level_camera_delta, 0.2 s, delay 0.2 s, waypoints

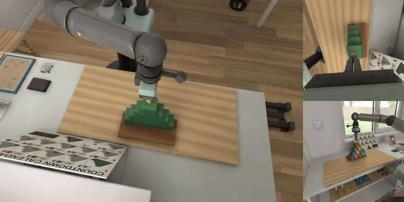R 4 564 309, -1 100 -1, -16 -1 -99, 3. Base. Camera 819, 2 89 46, 100 -2 0

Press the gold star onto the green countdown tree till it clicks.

R505503500501500500497 B500500500
